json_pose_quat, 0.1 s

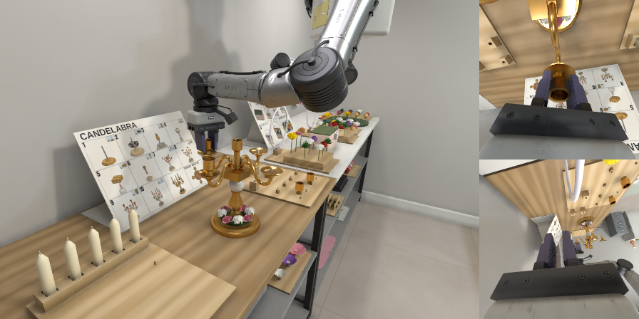R 222 -255 301, 28 49 -82, -86 50 0, 15. L 439 271 220, -2 2 -100, 78 62 0, 29. Base. Camera 333 1071 473, 1 -94 -34, -100 -2 2
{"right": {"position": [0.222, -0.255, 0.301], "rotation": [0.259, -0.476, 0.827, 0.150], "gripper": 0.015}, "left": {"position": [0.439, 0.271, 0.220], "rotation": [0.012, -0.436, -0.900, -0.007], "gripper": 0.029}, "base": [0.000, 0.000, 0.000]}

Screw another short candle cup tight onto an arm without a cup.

{"right": {"position": [0.222, -0.255, 0.300]}, "left": {"rotation": [0.011, -0.593, -0.805, -0.003], "gripper": 0.024}}
